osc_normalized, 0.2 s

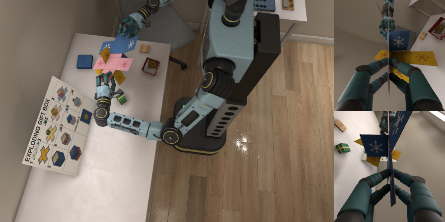R 520 -108 1091, 58 79 -18, 35 -5 94, 0, tips 19 -2 129, 19 9 130, -19 8 130, -19 -3 129. L 548 130 1089, 15 -98 -13, -35 7 -93, 0, tips 19 4 129, 19 -7 131, -19 -5 130, -19 5 130. Base. Camera 220 677 2118, 3 -37 -93, -99 -13 2

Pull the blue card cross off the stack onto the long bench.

[0.000, 0.000, 0.000, 0.000, 0.000, 0.000, 1.00, 0.000, 0.000, 0.000, 0.000, 0.000, 0.000, 0.000, 0.000, 0.000, 0.000, 0.000, 0.000, 0.000, 0.000, 0.000, 0.000, 0.000, 0.000, 1.00, 0.000, 0.000, 0.000, 0.000, 0.000, 0.000, 0.000, 0.000, 0.000, 0.000, 0.000, 0.000, 0.000, 0.000, 0.000]
